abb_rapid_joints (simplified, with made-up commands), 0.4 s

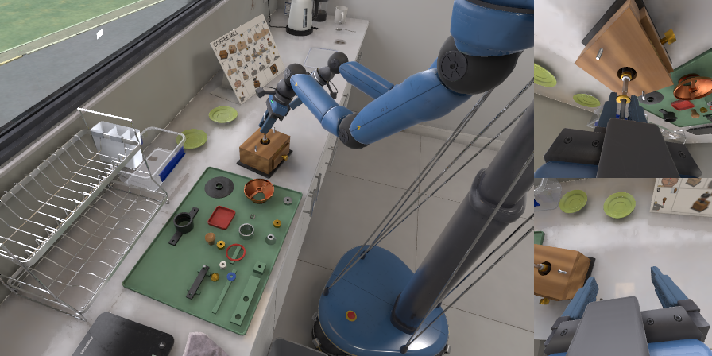R joints 6 8 95 19 -67 -29, 621 -206 1002, 61 24 -75, 36 -93 0, 94. L joints -29 30 68 -26 -89 -111, 622 23 1001, 34 31 -89, -67 75 0, 23. Torso joints 822. Base. Camera 91 845 1737, 37 -59 -71, -84 -54 1
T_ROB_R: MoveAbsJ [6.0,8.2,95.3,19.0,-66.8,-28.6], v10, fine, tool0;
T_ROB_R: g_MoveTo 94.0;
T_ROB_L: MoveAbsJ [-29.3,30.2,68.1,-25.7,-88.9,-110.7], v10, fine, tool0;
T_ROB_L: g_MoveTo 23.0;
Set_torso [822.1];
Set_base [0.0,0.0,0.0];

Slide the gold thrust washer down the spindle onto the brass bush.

T_ROB_L: MoveAbsJ [-29.2,30.1,66.9,-25.7,-87.7,-110.2], v20, fine, tool0;
T_ROB_L: g_MoveTo 0.4;
